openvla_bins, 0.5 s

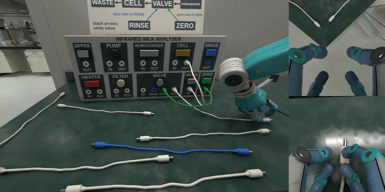R 413 64 427, 71 62 34, -47 77 -43, 19, tips 0 -18 123, 18 0 123, 0 15 122, -18 0 123. L -318 -119 94, 0 90 44, 100 -3 7, 40, tips 0 27 123, 27 0 123, 0 -27 123, -27 0 123. Base. Head -5 26. Camera 271, 0 -90 -44

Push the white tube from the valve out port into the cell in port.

128 126 127 128 128 128 46 128 128 128 128 128 128 128 129 129 128 128 128 128 128 128 128 128 128 82 128 128 128 128 128 128 128 128 128 128 128 128 128 128 128 128 128
